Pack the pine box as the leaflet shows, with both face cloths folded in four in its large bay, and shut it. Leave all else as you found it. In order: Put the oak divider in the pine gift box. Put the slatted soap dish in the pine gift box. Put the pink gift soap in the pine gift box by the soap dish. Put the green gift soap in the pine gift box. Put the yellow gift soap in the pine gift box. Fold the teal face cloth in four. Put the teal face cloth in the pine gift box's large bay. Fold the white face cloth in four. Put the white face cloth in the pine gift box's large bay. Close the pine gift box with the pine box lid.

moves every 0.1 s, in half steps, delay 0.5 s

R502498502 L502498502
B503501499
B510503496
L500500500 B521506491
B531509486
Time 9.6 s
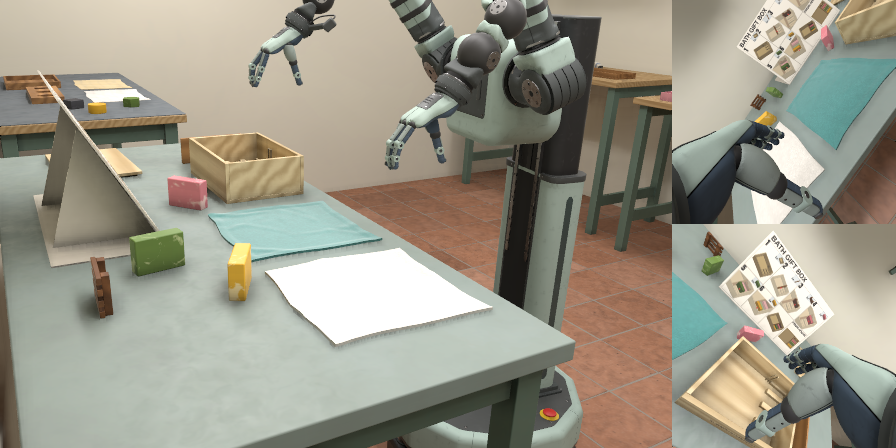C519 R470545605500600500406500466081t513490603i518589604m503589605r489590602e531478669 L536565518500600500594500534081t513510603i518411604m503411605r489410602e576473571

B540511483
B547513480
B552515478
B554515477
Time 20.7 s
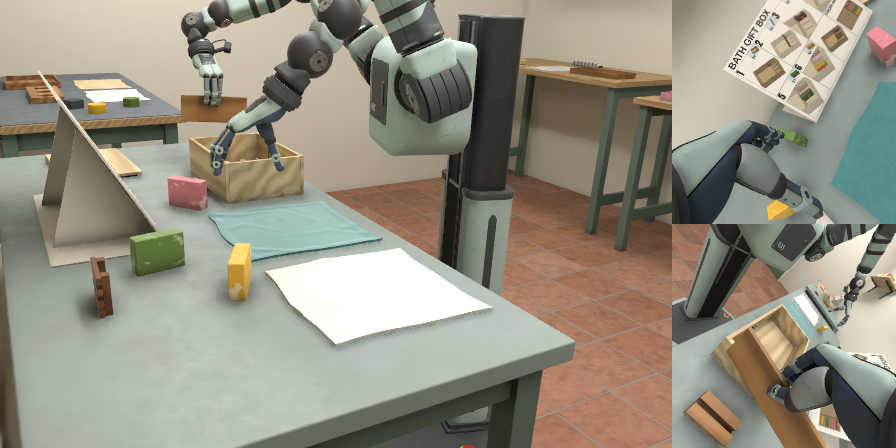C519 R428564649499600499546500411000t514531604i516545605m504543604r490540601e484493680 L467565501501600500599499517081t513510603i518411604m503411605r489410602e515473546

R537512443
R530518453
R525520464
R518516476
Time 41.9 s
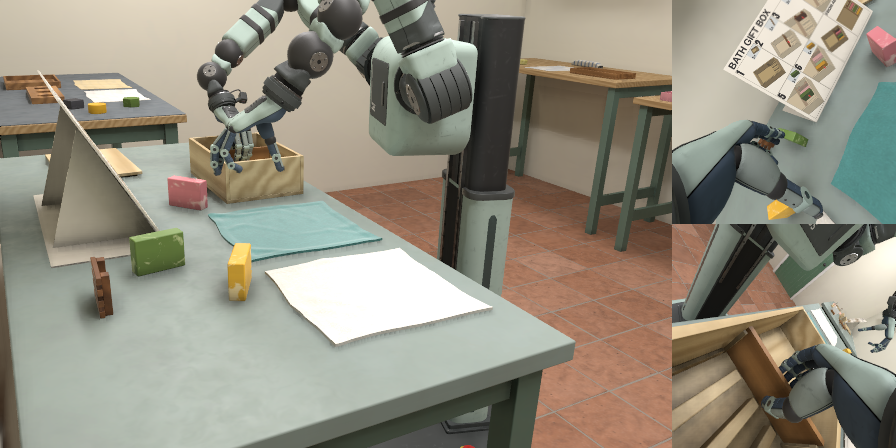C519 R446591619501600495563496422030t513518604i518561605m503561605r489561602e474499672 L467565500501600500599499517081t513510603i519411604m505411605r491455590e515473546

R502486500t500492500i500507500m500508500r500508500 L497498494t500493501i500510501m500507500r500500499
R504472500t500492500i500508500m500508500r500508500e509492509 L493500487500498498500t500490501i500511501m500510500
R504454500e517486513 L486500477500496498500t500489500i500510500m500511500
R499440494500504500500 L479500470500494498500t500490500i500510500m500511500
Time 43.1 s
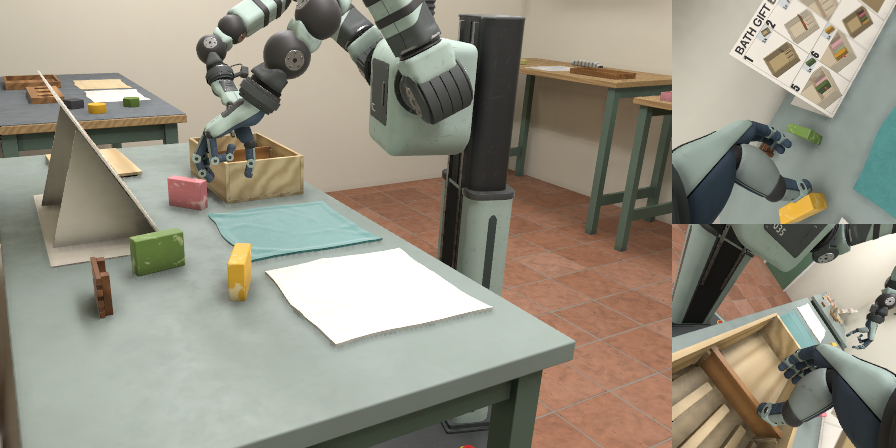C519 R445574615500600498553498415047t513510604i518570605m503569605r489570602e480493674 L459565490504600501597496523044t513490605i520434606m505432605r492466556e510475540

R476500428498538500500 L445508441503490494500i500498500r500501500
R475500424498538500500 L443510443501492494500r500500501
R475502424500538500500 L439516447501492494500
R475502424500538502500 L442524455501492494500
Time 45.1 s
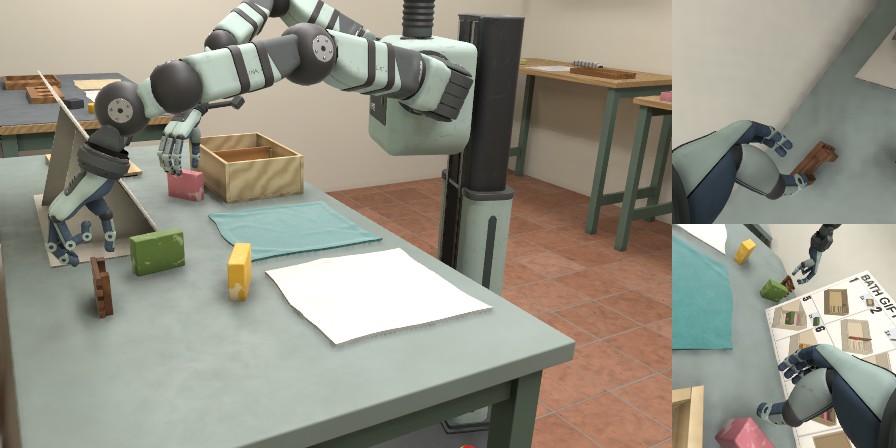C519 R426584566500600500461500408047t513510604i518570605m503569605r489570602e467501644 L418583453519598509589479541035t513485605i520437605m505437605r492466556e491521498

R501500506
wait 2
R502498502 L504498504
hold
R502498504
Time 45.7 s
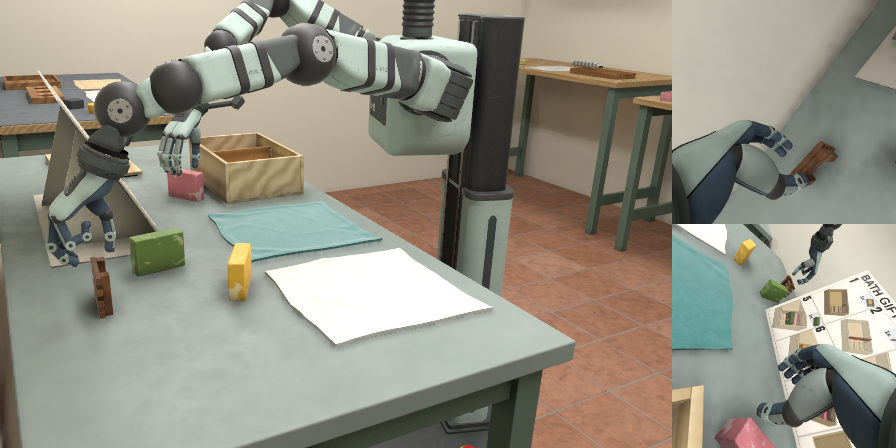C519 R426584566500600500461500408047t513510604i518570605m503569605r489570602e467501644 L418583453519598509589479541035t513485605i520437605m505437605r492466556e491520498

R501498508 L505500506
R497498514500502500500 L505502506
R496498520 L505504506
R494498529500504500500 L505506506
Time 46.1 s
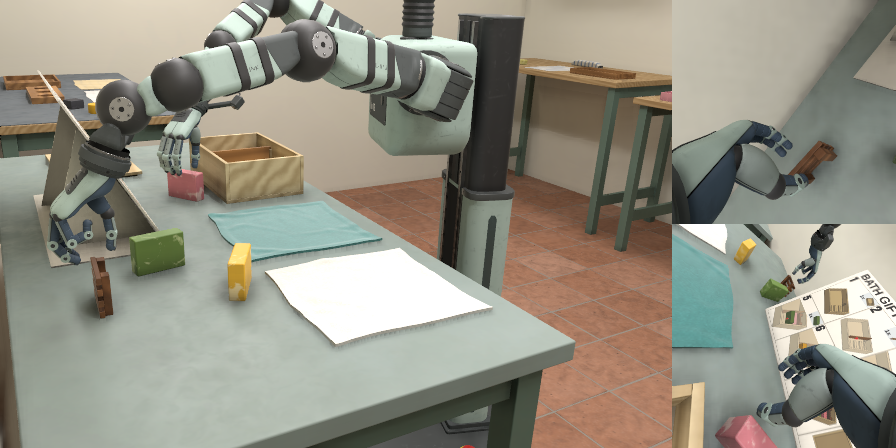C519 R426584566500600500461500408047t513510604i518570605m503569605r489570602e467502644 L418583453519598509589479541035t513485605i520437605m505437605r492466556e491519499

R491500537500506500500 L505510506
R488500545500508500500 L505512506
R486502551500508500500 L503514506
R488510549500508500500 L503516506
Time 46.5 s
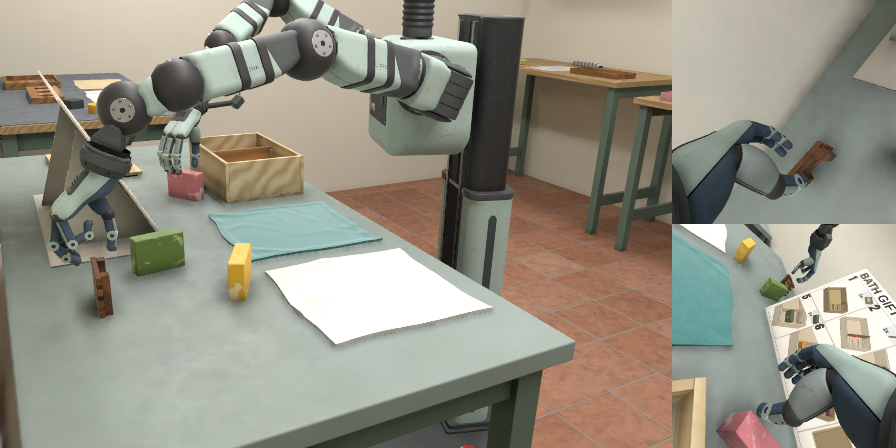C519 R426584568500600500460500408047t513510604i518570605m503569605r489570602e467501645 L419583453519598509589479541035t513485605i520437605m505437605r492466556e491519499

R493524535500506500500 L502514504
R498532518500504500500 L504512502
R501532506 L504510502
R502526504 L504506502
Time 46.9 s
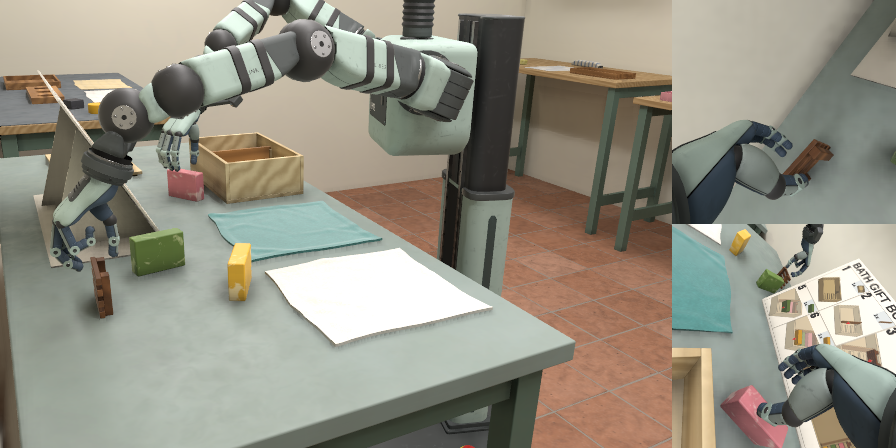C519 R423584576500600500456500410047t513510604i518570605m503569605r489570602e467501650 L419586454519598509589479541035t513485605i520437605m505437605r492466556e491519499

R502518502 L504502504
R502510504 L504500504
hold
hold
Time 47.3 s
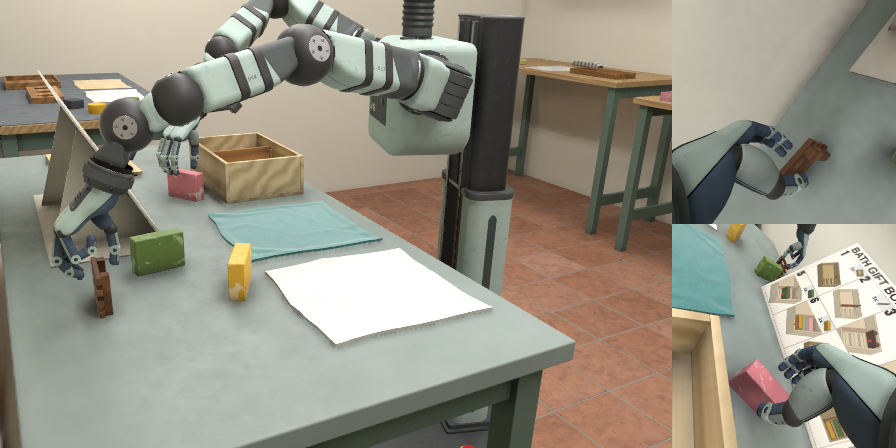C519 R422589582500600500453500412047t513510604i518570605m503569605r489570602e467502654 L419589454519598509589479541035t513485605i520437605m505437605r492466556e490521499

hold
Rt500504500i500497500m500497500r500497500 L502500504t500496500i500503500m500503500
Rt500506500i500495500m500495500r500495500 L502502504t500494500i500505500m500505500
Ri500495500r500495500 Li500505500m500505500
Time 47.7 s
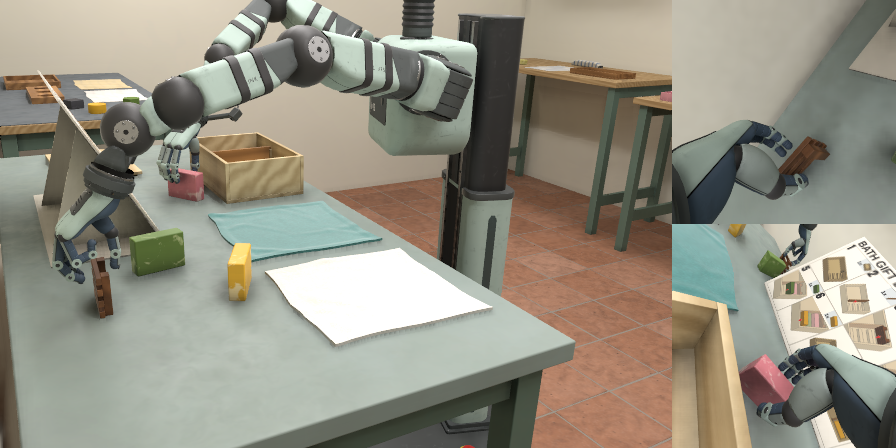C519 R422593582500600500453500412047t513510604i518570605m503569605r489570602e466505654 L419590454519598509589479541035t513485605i520437605m505437605r492466556e490522499

Rt500504500i500495500m500495500r500495500 Lt500495500i500505500m500505500
Rt500504500i500495500m500495500r500495500 Lt500496500i500505500m500505500
Rm500495500r500495500 Lt500496500i500505500m500505500
Rt500504500i500496500m500495500r500495500 Lt500496500i500505500m500505500
Rt500504500i500496500m500495500r500495500 Lt500496500i500505500m500505500
Rt500504500i500496500m500495500r500495500 Lt500495500i500506500m500505500
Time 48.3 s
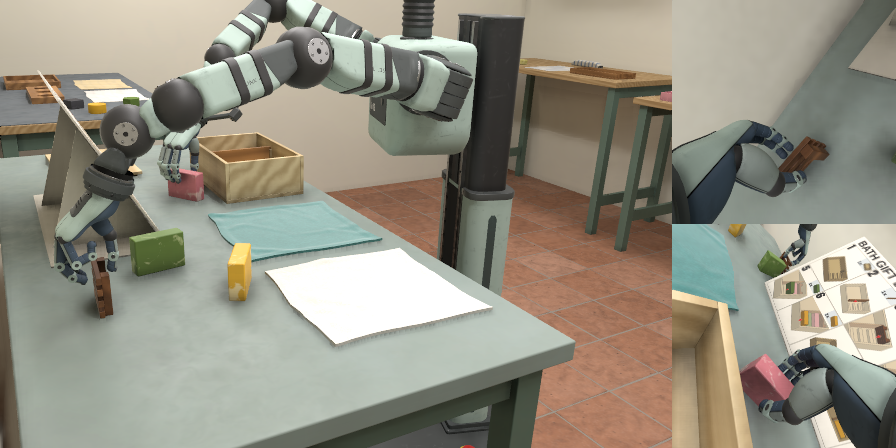C519 R422593582500600500453500412039t513514604i518565605m503565605r489565602e466505654 L419591454519598509589479541026t513480605i520441605m505441605r492466556e490522499

Rt500504500i500496500m500495500r500495500 Lt499495500i500506500m500505500
R502498502t500504500i500496500m501500500r500495500 Lt499495500i500506500m500505500
Rt500499500i500496500m500501500r501500500 Lt500495500i500506500m500505500
Rt500504499i499500500m500498499r500499500 Lt501495499i499503499m500502499
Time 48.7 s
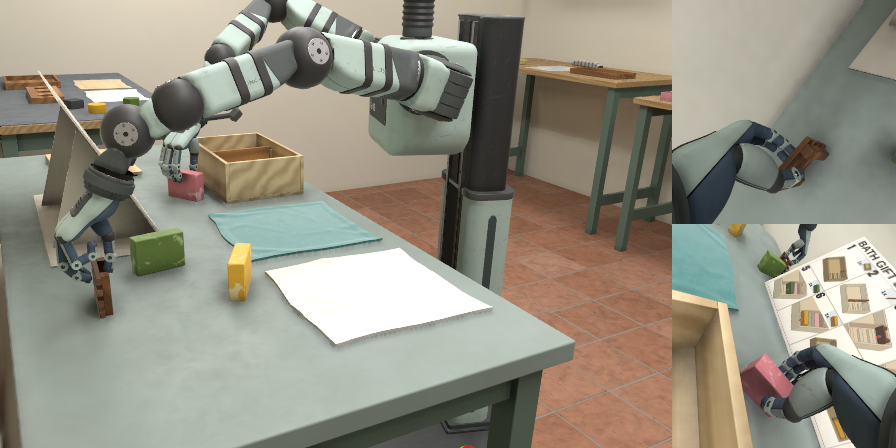C519 R422593582500600500453500412029t513518604i518560605m503559605r489559602e466505654 L419591454519598509589479541016t513475605i520447605m505447605r492466556e490522499

Rt501512497i499496499m500495499r500498499 Lt502487495i498505497m500505497r500500498
Rt501520494i499492497m500494498r500497499 Lt502480491i498509495m499508495
Rt501520494i500490497m500494498r501496499 Lt502480491i498509495m499509495r500500497
Rt501520494i500489497m500493498 Lt502480492i498512495m499511495
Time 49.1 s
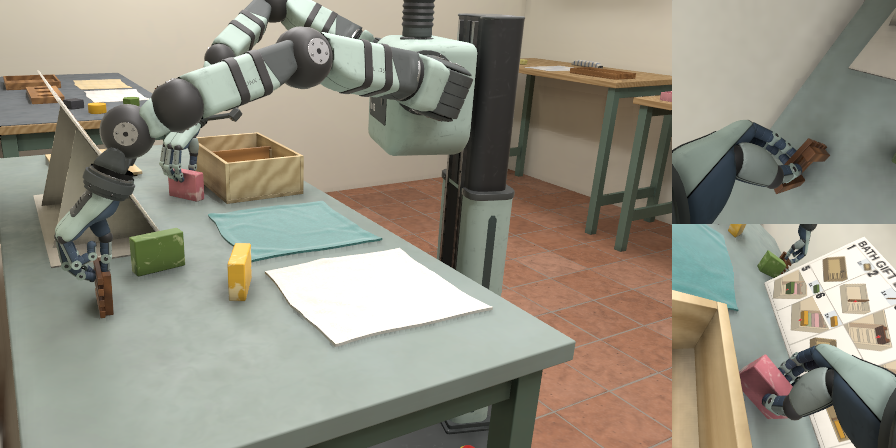C519 R422593582500600500453500412023t513520605i518556605m503555606r489554602e466505654 L419591454519598509589479541006t512471605i520453606m505452606r492466556e490522499

Lr500500498
Rr500497499 Lr500500498
Lr500500498
hold
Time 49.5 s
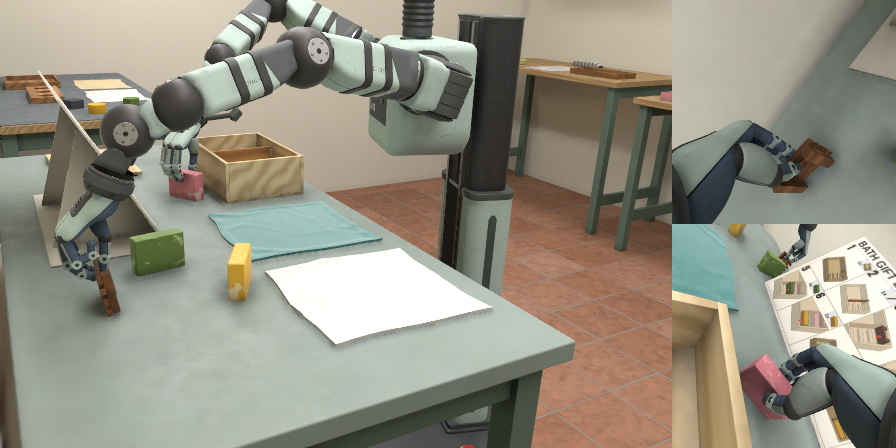C519 R422593582500600500453500412021t513522604i517556605m503555605r489554602e466505654 L419591454519598509589479541003t513469605i520454606m506454606r492466555e490522499

Lr500500498
L502496504
R502496502 L504490504
R502494502 L504480504r500499498
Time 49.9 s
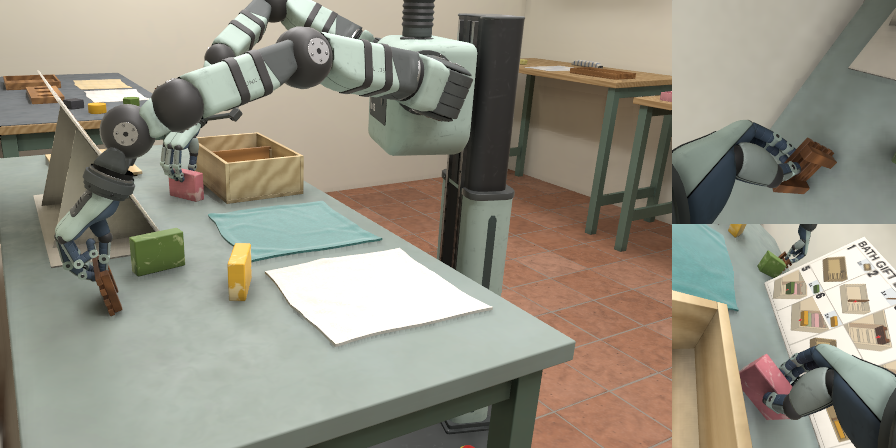C519 R422593582500600500453500412020t513522604i518555605m503554605r490553602e466505654 L419591454519598509589479541002t513468604i521455606m505454606r492466552e490522499

R502488502 L504466504
R502484502 L508452505
R502478502 L515436509
R502474502 L523426516500506500500t504480491r500499499
R502470502 L536428525500514500500
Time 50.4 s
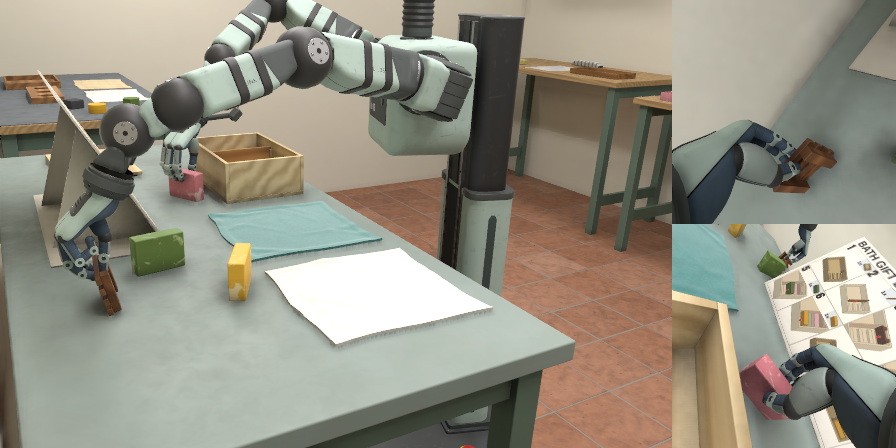C519 R422592582500600500453500412020t513522604i518555605m503554605r489553602e466505654 L419590454519598509589479541002t512469604i521455606m505454606r492466549e490522499

R502466502t499520494 L551434536500524500500
R502460502e508490505 L562444543500530500500
R502458504 L566452546500532500500
R500454504 L566464548500532498500e518448541
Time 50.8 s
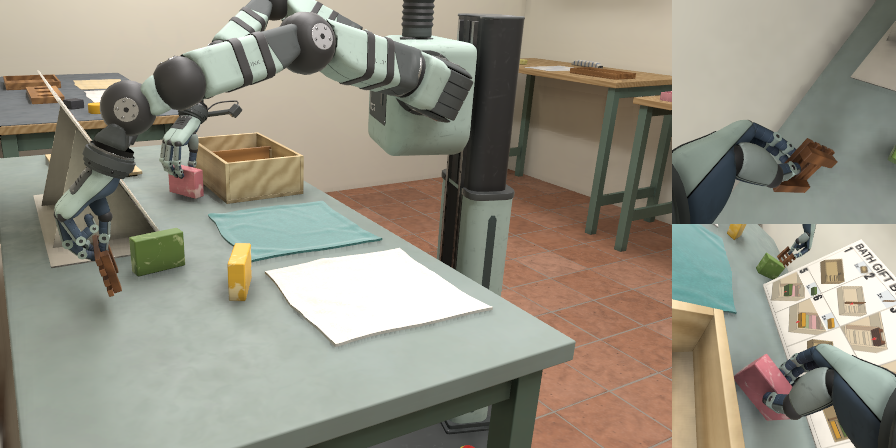C519 R422591582500600500453500412020t514522604i518555605m503554605r489553602e466503654 L419583454519598509589479541002t512469604i521455606m505454606r492465548e491515500

R501450506 L565472551500534498500
R499452514 L563480551500534498500
R500456522 L563484553500534500500
R499460532500502500500 L561486555500534500500
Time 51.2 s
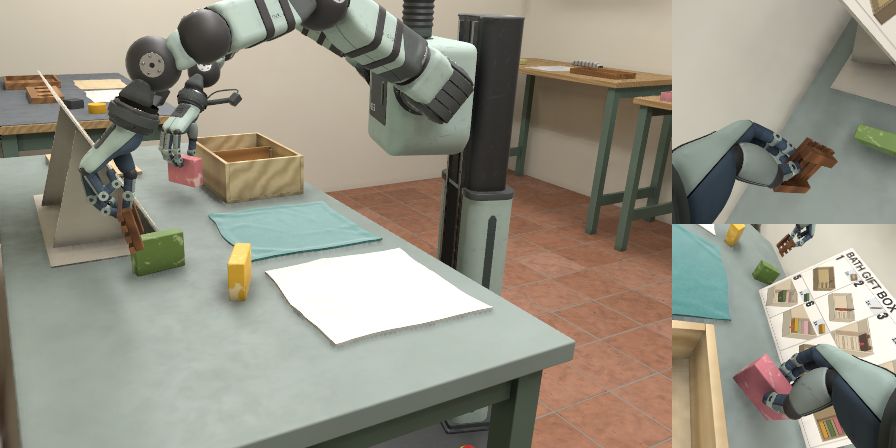C519 R422584581500600500453500412020t513522604i518555605m503554605r489553602e468500655 L427570459520598507593479530002t513469604i522455606m505454606r492464547e496499507

R499466538 L557486555502532500500
R499470540500502500500 L555488557502532498500
R498474542 L555490557500534498500t503480492i496512495m499511494
R497478540500502500500 L553490560500534500500
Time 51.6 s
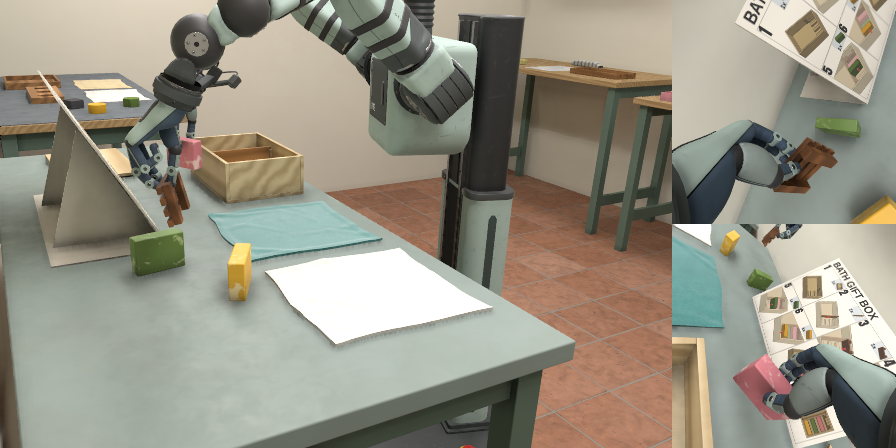C519 R422575582500600500453500412020t513522605i518555605m503554605r489553602e472496657 L441563469521598501598479507001t513469604i522455606m505454606r492464547e501488516

R497480540 L554492562500534500500
R499482536 L552492564500534498500
R499486532500502500500 L550494562500532498500
R498490528 L545494560502532500500
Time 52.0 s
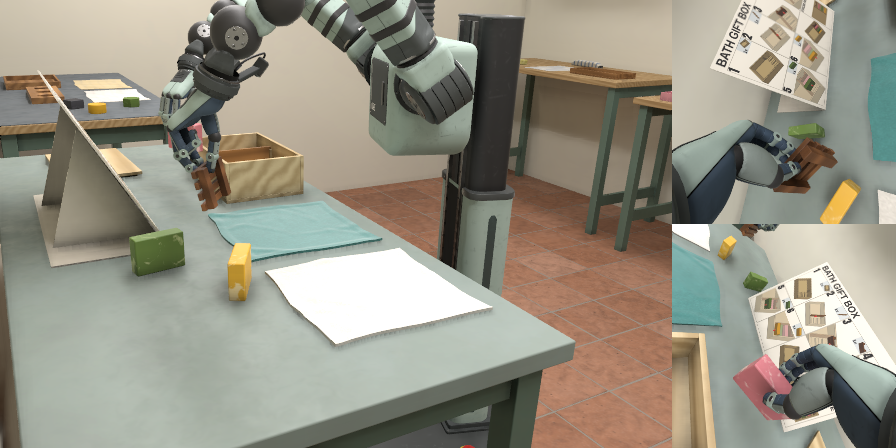C519 R421567590500600500452500413020t513522605i518555605m503554605r489553602e476492663 L454560481520598496596479481001t513469604i522455606m505454606r492464547e505481524

R500492524 L541496559502530500500
R502492518 L534496549500524500500
R501492514 L528498540500520498500
R501494510 L520500526500514498500
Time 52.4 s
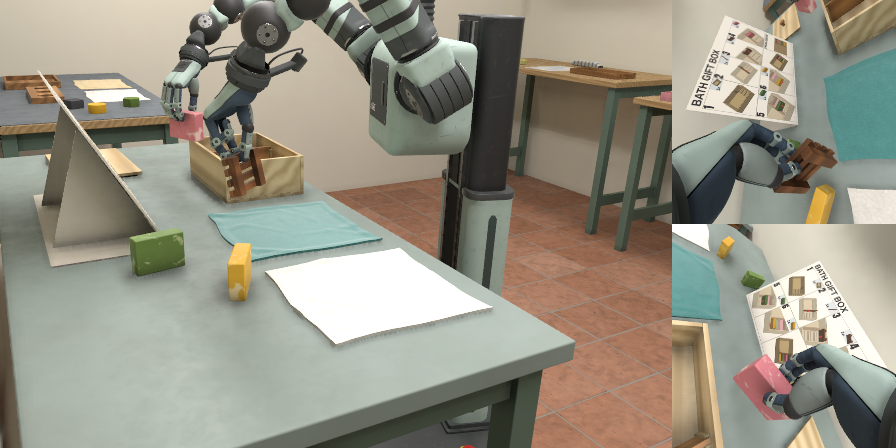C519 R420563598500600500451500413020t513522605i518555605m503554605r489553602e479491668 L465558494519598490588479458002t513469604i522456605m504455605r492464547e508477533

R501496508 L514500517502510500500
hold
Lt504479492i495512494
hold
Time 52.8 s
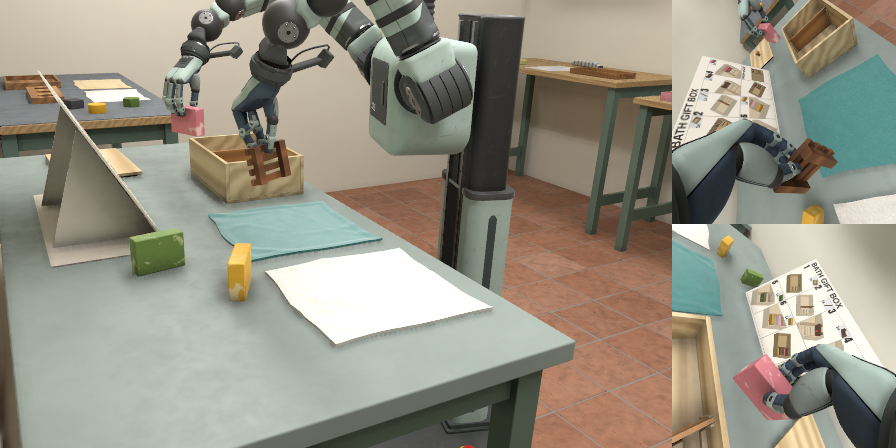C519 R420561603500600500450500413020t513522605i518555605m503554605r489553602e481491671 L474558505516598487577479440002t513469604i522456605m504455605r492464547e511475541

hold
R502498500
hold
R502498498 L502500498
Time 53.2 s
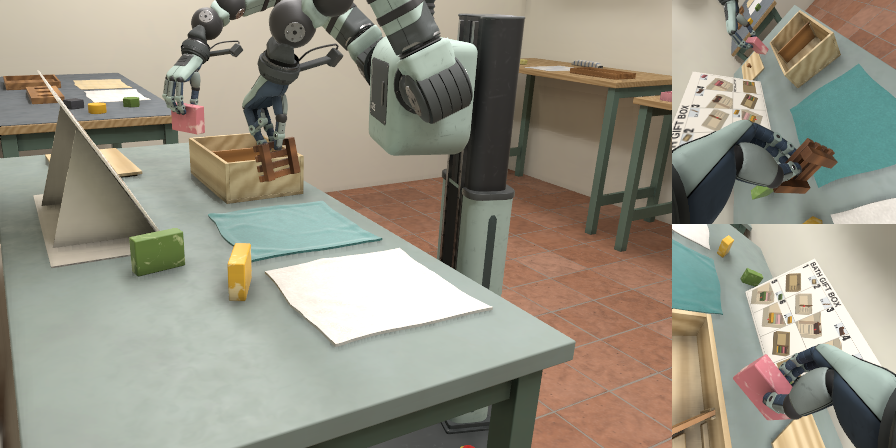C519 R420561605500600500450500413020t513522605i518555605m503554605r489553602e481490672 L476558510516598486572479434002t513469604i522456605m504455605r492464547e512474544

hold
L502500498
hold
Lt502479492i498512495m500509495
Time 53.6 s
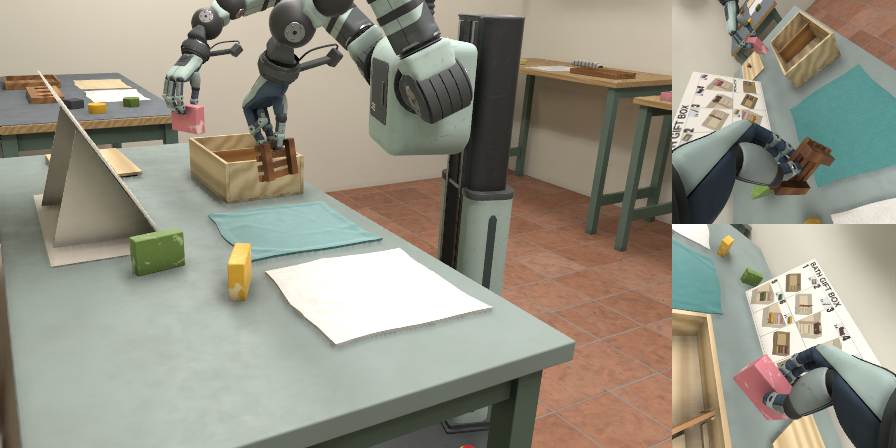C519 R420561605500600500450500413020t513522605i518555605m503554605r489553602e481490672 L476558509516598486572479434002t513469605i519455605m504455605r492464547e512474543

Rt498519494m501493497r500498500
B501499494
B503495481
Rr500496499 Lt502479491i495512494 B505490466
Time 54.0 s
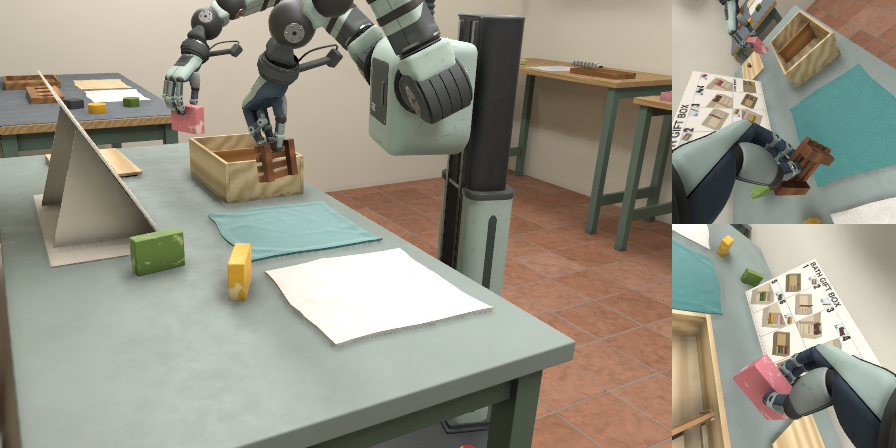C519 R420561604500600500450500413020t513522605i518555605m503554605r489553602e481490672 L476558509516598486572479434002t513469605i519455605m504456605r492464547e512474543

R501500506 B508485452
B510482440
L501498506498500500500i500511495 B511479432
B511477426
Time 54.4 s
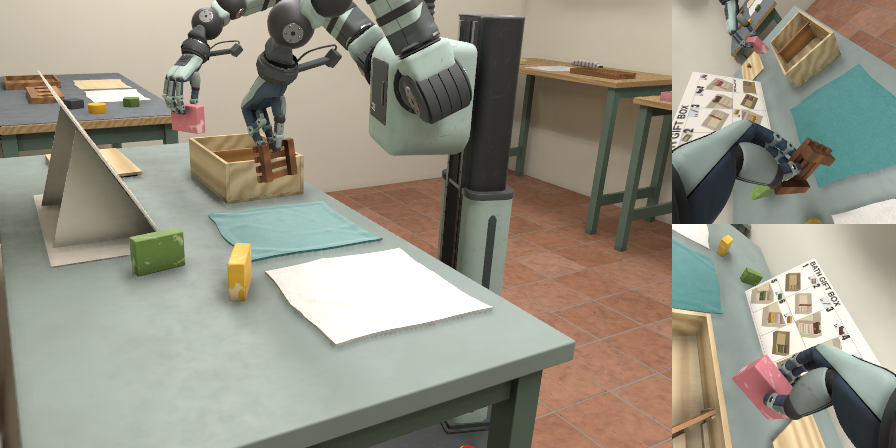C519 R420561606500600500449500414020t512522604i518555605m504554605r489554603e481490673 L475558510515598486572479433002t513470605i521456605m503455605r492464547e512474543

Rt500520494m500493497r501496499 B512477425
Lt501480492i498513495m501509495 B511479428
B510480433
B509483442
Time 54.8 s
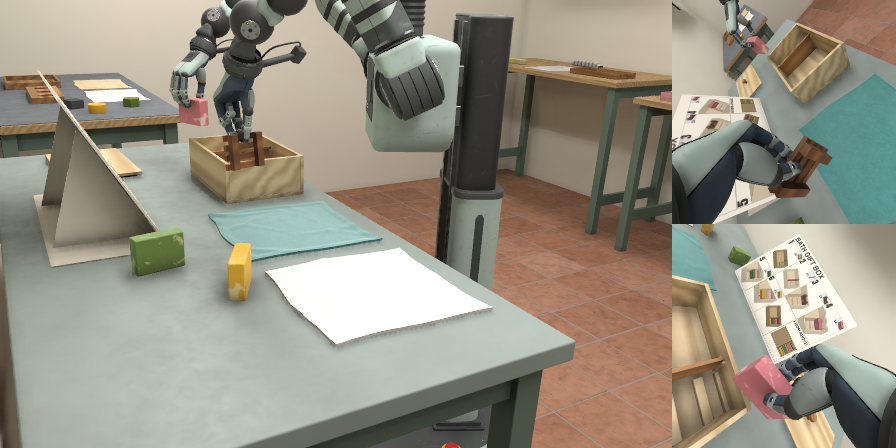C519 R418561632500600500437500422020t512522605i518555605m504554605r489554603e488491687 L459558529513598484561479424001t513469605i516454605m503456605r492464547e502474555

B508487456
Lt500480492i500512495m500508496 B505491470
B502496486
hold
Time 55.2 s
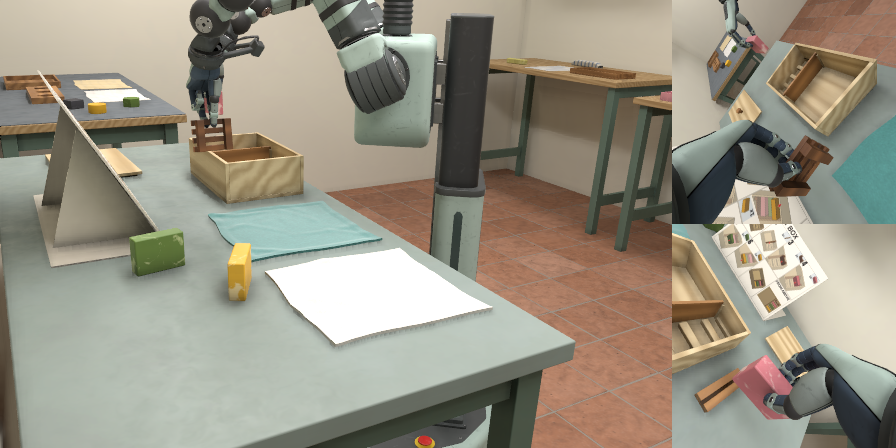C519 R423561669500600499422500438020t512522605i518555605m504554605r489554603e503490708 L441558560510598481544479413001t514469605i518454606m504456605r492464547e488474576

hold
Rt501520494
hold
hold
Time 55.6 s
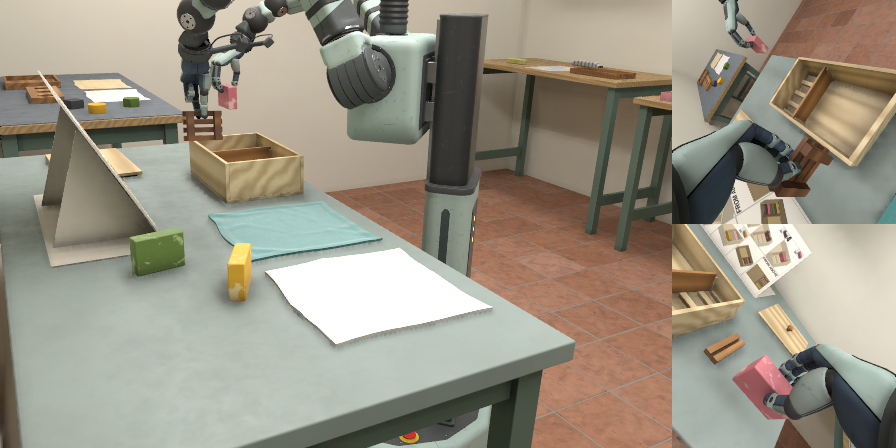C519 R429561690500600499415500447020t512522605i518554605m504554605r489554603e515490720 L434558579507598480533478408002t513469605i519454606m504456605r492464547e482474591

hold
hold
hold
hold
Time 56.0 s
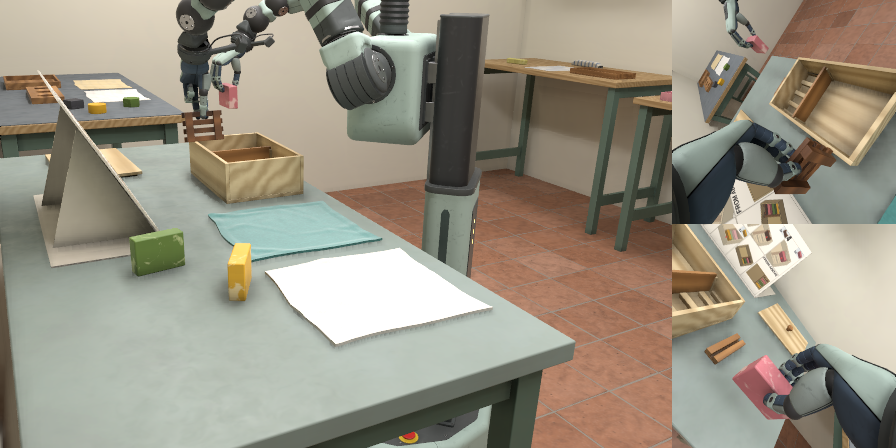C519 R429561689500600500415500447020t512522605i518555605m504554605r489554603e515490720 L434558578507598480533479408002t513469605i520455606m504455605r492464547e482474592

hold
Lt500479492i497512495m500509495
hold
hold
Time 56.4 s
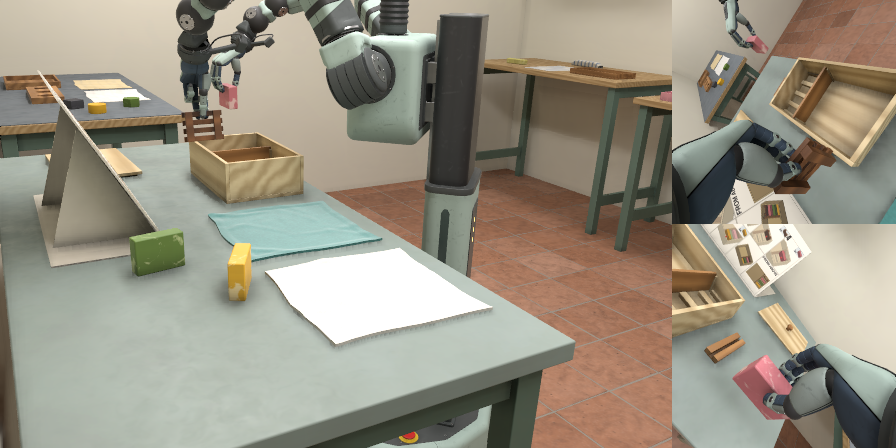C519 R429561689500600500415500447020t512522605i518555605m504554605r489553603e515490720 L434558578507598480533479408002t513469605i520455606m504455605r492464547e482474592

hold
L502500502500502500500
L501500506500506500500
L499498512500512500500
L498498518502516500500e499498492
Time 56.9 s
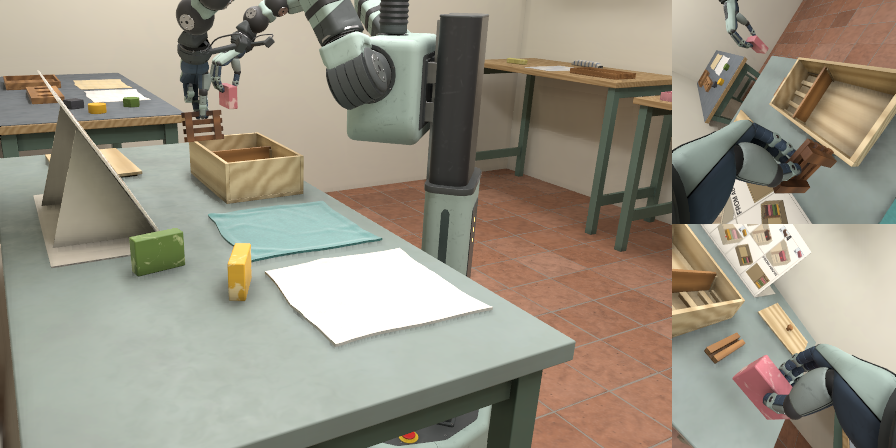C519 R429561689500600500415500447020t512522605i518555605m504554605r489553603e515490720 L434558578507598480533479408002t512469605i520456605m504455606r492464547e482474592

L498500526502522500500e501496486
L497500530502526502500e497498490
L497498534502530502500
L495500537502534500500
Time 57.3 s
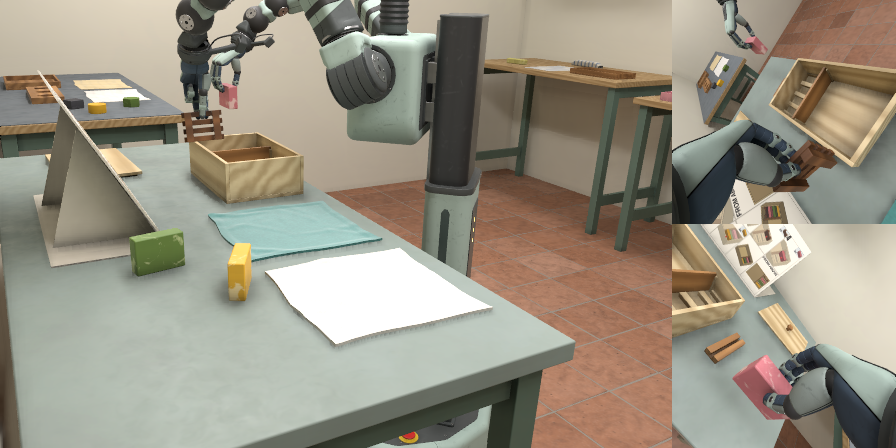C519 R429561689500600500415500447020t512522605i518555605m504554605r489553603e515490720 L434558579507598480531479407002t511469605i520456605m504454606r492464547e482474592

L495502537502534500500t502479491m500510494e485506493
L495502537502534500500e489504487
L497500534504532500500e487506491
L499500536504534500500e482508498
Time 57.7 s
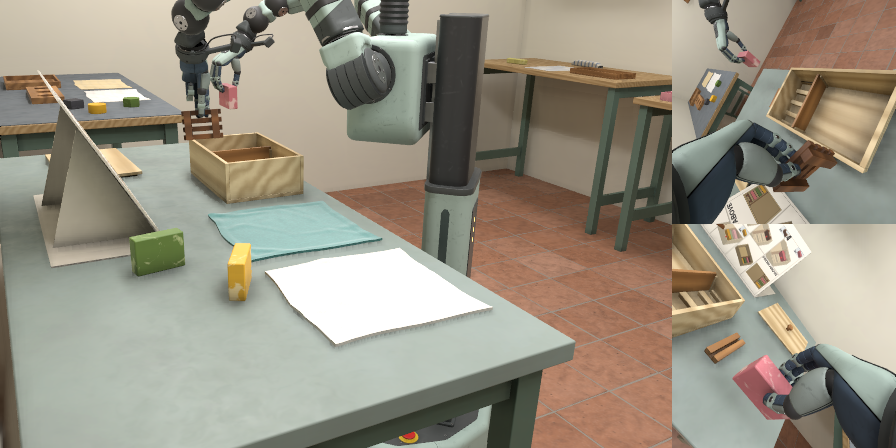C519 R429561689500600500415500447020t512522605i518555605m504554605r489553603e515490720 L433558584504598480517480404002t511469605i520456605m504454606r492464547e482474590

L499502536502534500500e481508494
L497502536502534500500e483506489
Rt502520494m500494498r500496499 L497502534502532500500e481510492
L499502534504534500500e478514498
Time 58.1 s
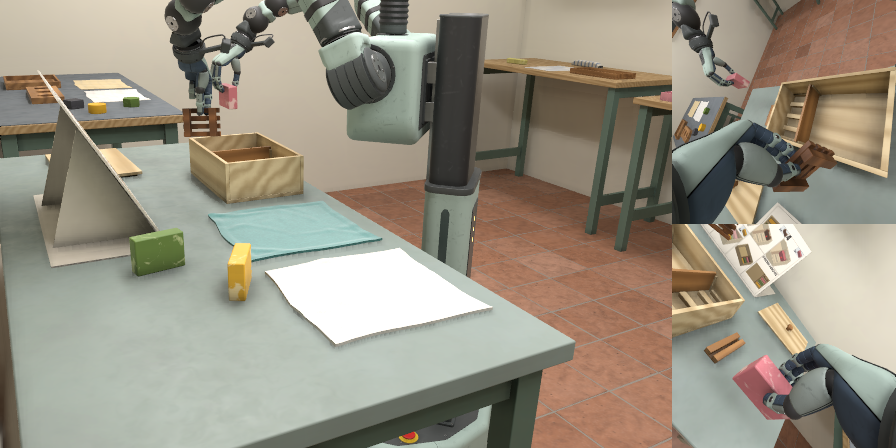C519 R429561689500600500415500447020t512522605i518555605m504554605r489553603e515491720 L432559592499598481494481402002t511469605i520456605m505454605r492464547e480475589

L501504534504534500500t503479491e476514496
L499504534502534500500e475514490
L497504536502532500500e473516494
L499506536502534498500e470522501
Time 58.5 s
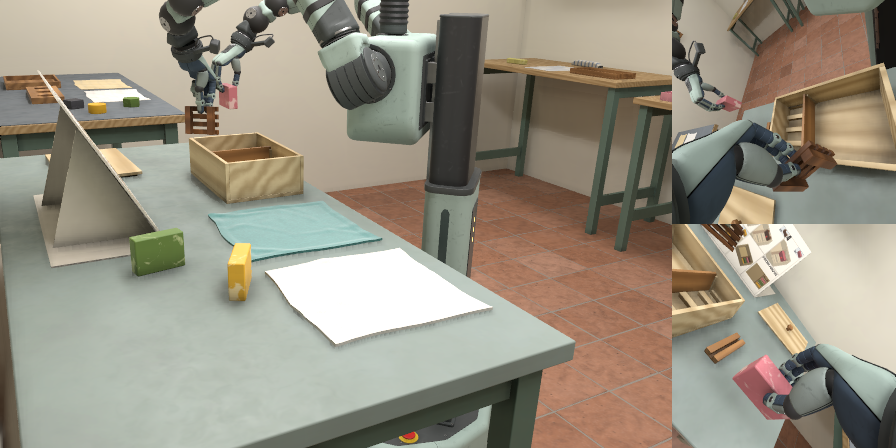C519 R429561689500600500415500447020t512522605i518555605m504554605r489553603e515490720 L431559600495598483470483406002t511469605i520456605m505454605r492464547e477476588

L499508534502534498500e470522499
Rt499520494 L501510534504534500500e472522496
L501512534504532500500e472524502
L503516532504532500500
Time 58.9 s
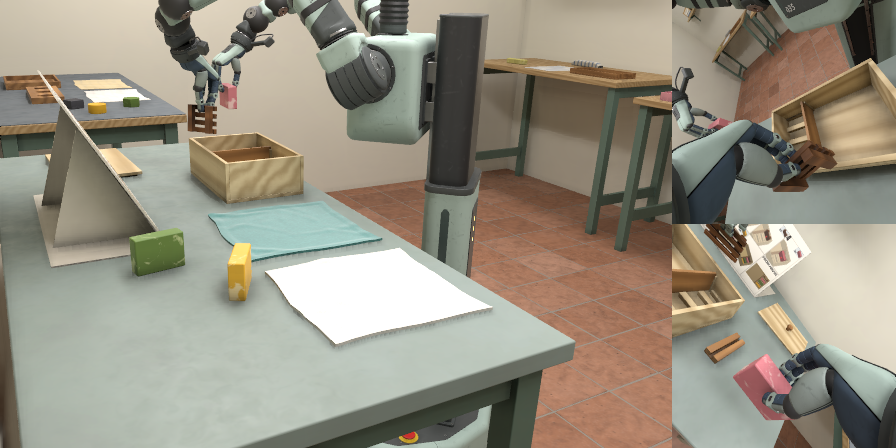C519 R429561689500600500415500447020t514522605i518555605m503554605r489553603e515490720 L430560607492599487448485416002t512469605i520456605m505454605r492464547e473478587

L503518530502532498500
L504518528502530498500
L502516524502524500500e478524504
L504514518502520500500t504479491m500509495e482518500
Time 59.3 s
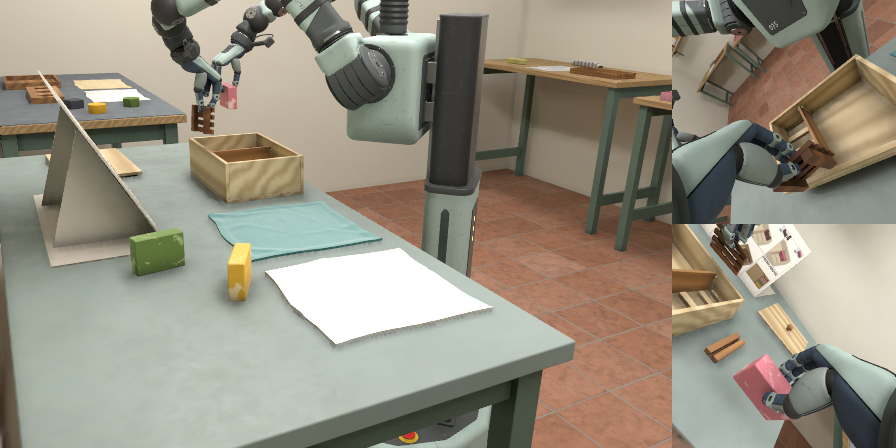C519 R429561689500600500415500447020t514522605i518555605m503554605r489553603e515490720 L430562615490599491429487431002t512469605i520456605m505454605r492464547e468482587

L503508512502514500500
L503504506502508500500
L502502502
Lm498508496
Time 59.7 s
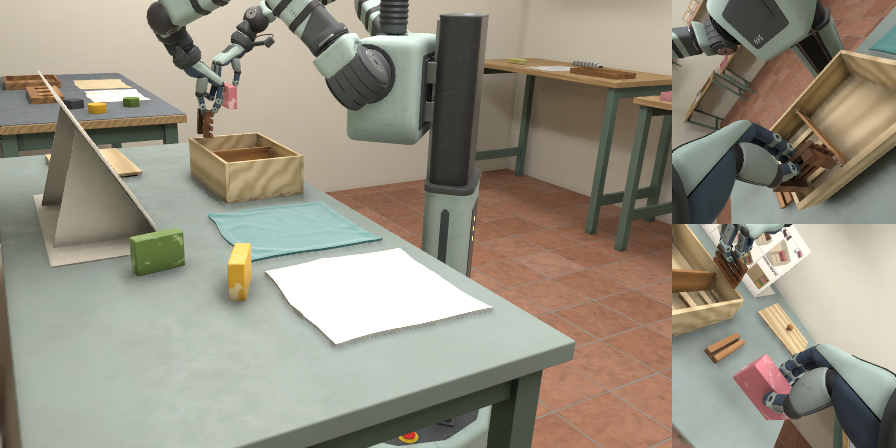C519 R429561689500600500415500447020t513522605i518555605m503554605r489553603e515490720 L430565621490599494416488447002t512469605i520456605m505454605r492464547e463487590

hold
hold
Lm499510495
hold
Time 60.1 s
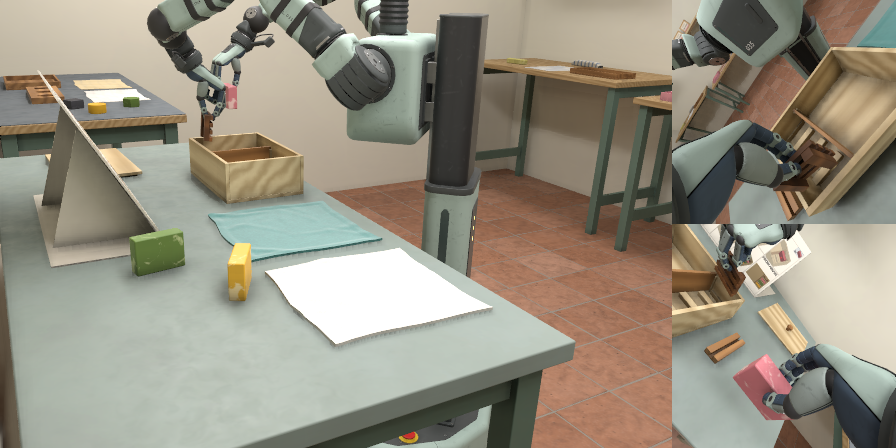C519 R429561689500600500415500447020t513522605i518555605m503554605r489553603e515490720 L430568625490599497410489458002t513469605i520456605m506454605r492464547e460490590

hold
hold
L504500498500498500500
L504500498502494500500
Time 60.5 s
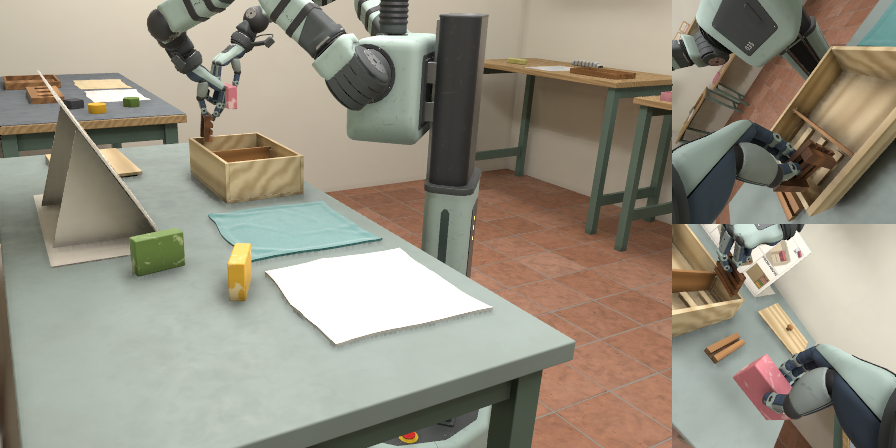C519 R429561689500600500415500447020t513522605i518555605m503554605r489553603e515490720 L430568625490599497410490458002t512469605i520456605m505454605r492464547e460490590

L504500496502490500500
Rt498520494r501496498 L502502496504488500500
L502504496504486500500
L502512498504486500500
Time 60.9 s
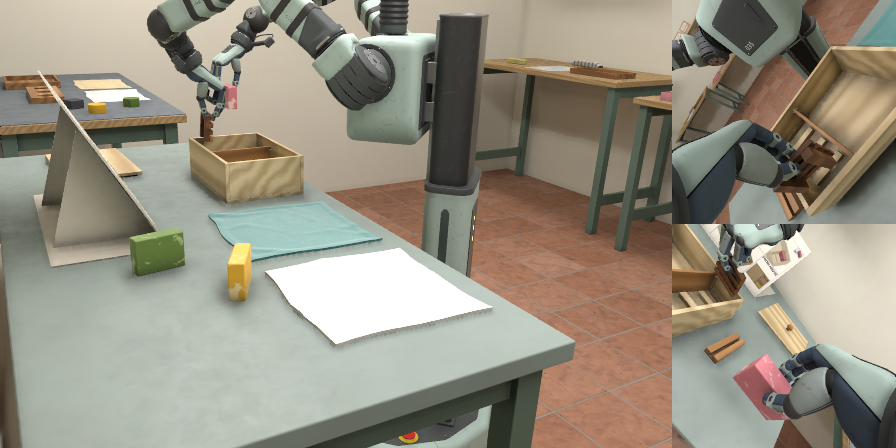C519 R429561689500600500415500447020t513522605i518555605m503554605r489553603e515490720 L430568625490599497410490458002t512469605i520456605m504454605r492464547e460490590

L504524498504488500500
Rt499520493i500491497r500497499 L504536498
L502542498
L502542498
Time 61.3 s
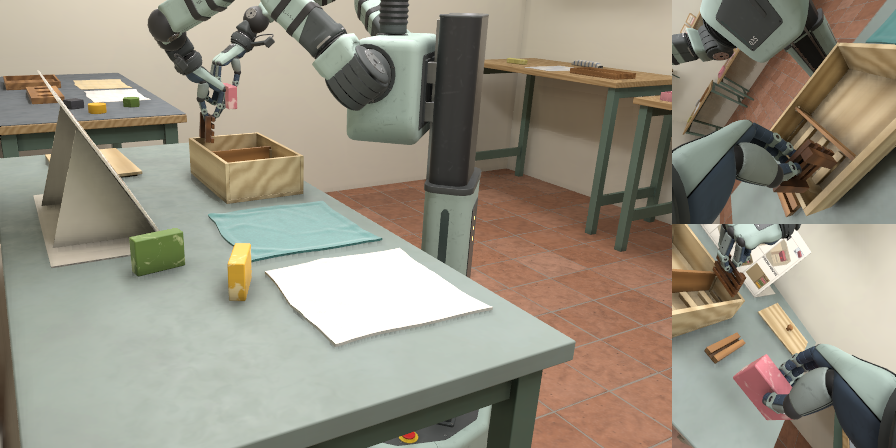C519 R429561689500600500415500447020t513522605i518555605m503554605r489553603e515490720 L430568625490600498412490453002t512469605i520456605m504454605r492464547e461489590

L502538500
L502532500
L504526500
L504518498
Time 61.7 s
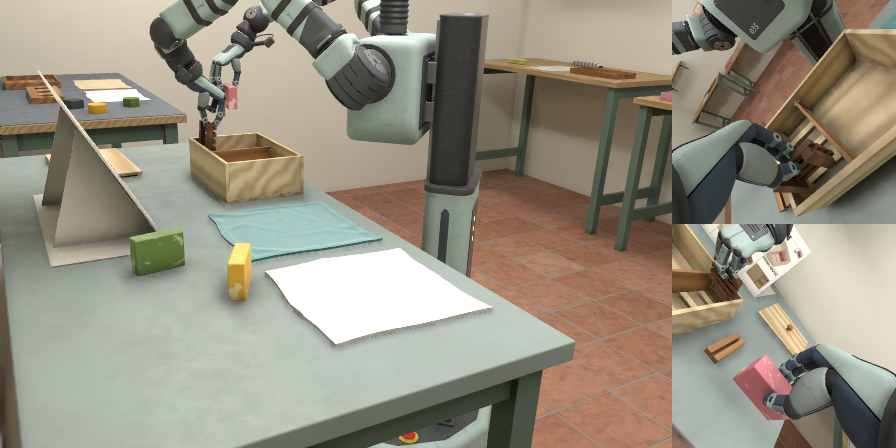C519 R429561689500600500415500447020t512522605i518554605m503554605r489553602e515490720 L430574624491600499416492446002t512469605i520456605m504454605r492464547e461490591

L502510498
hold
hold
hold
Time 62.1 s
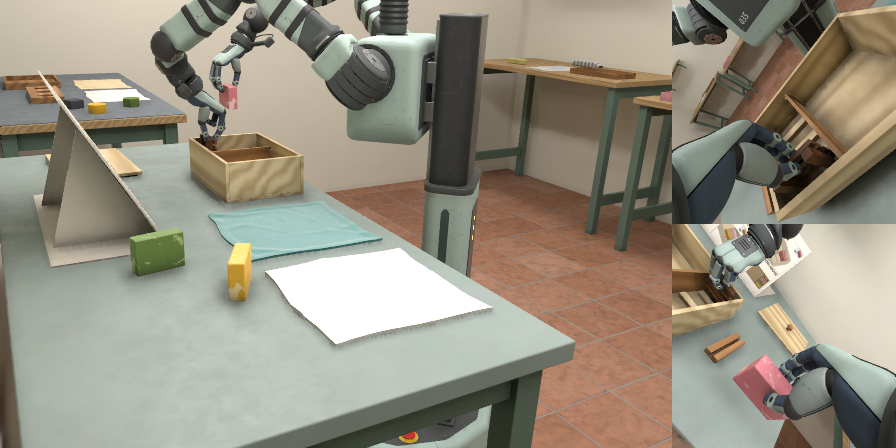C519 R429561689500600500415500447020t512522604i518555605m503554605r489553602e515490720 L430582625491600499416492446002t512469605i520456605m504454605r492464547e459493594

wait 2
L502502498
L502504498
L502510498500500498500
L502514498
L502516498500502496500
L500516498
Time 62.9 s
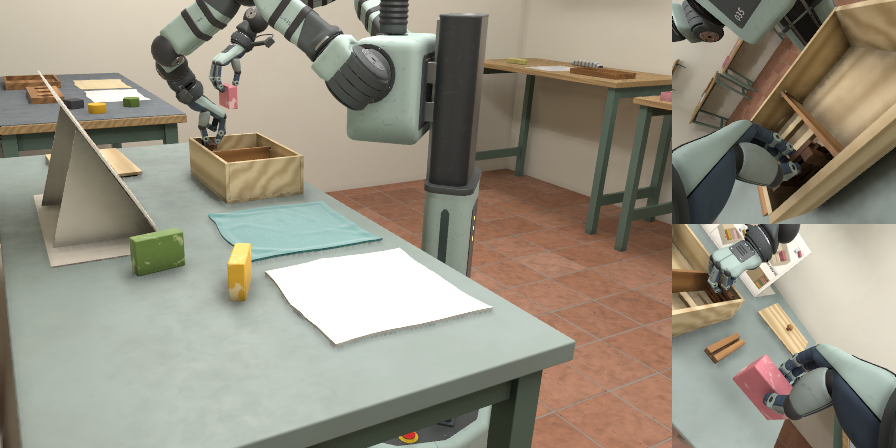C519 R429561689500600500415500447020t512522604i518555605m503554605r489553602e515490720 L430584625491600499416492446002t512469605i520456605m504454605r492464547e458495595

L500512498
L502506498
hold
Rt500520494
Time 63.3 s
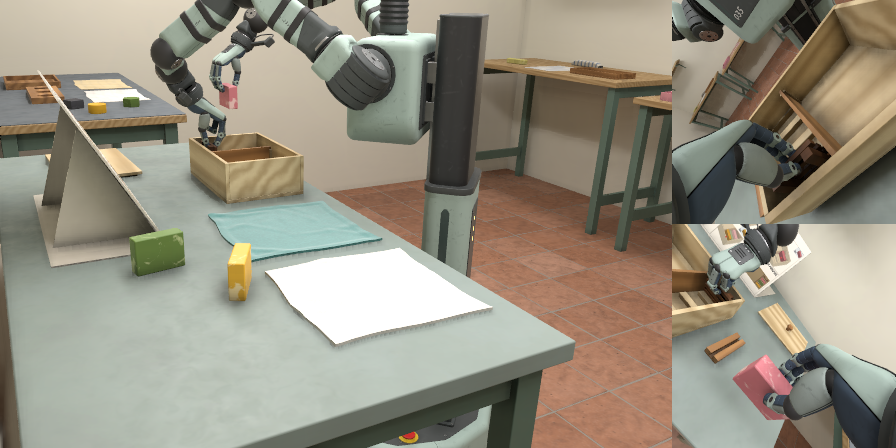C519 R429561689500600500415500447020t512522604i518555605m503554605r489553602e515490720 L430586625492600499416493446002t512469605i520456605m504454605r492464547e457496595

hold
hold
L502502498
hold
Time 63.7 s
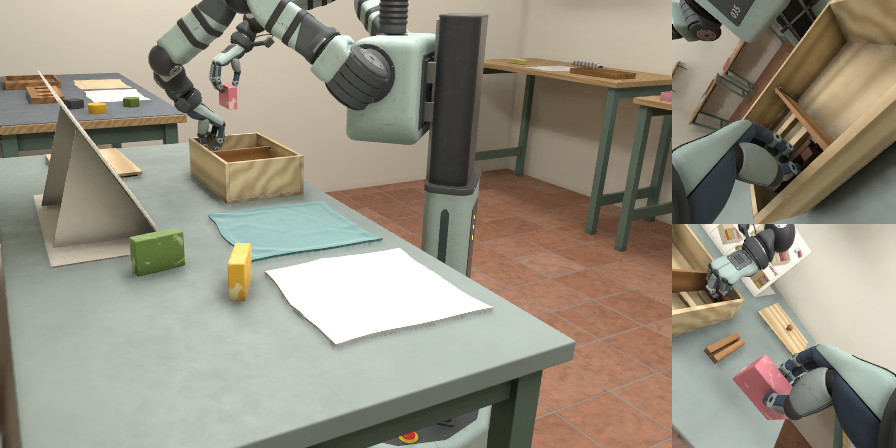C519 R429561689500600500415500447020t512522604i518555605m503554605r489553602e515490720 L429589624493600499416494447002t512469605i520456605m504454605r492464547e455498595

hold
L502502498t503483494i497509496m500507496
Lt501494498i499503499m500503499
Lt500501500i501500500m500499500
Li501499500
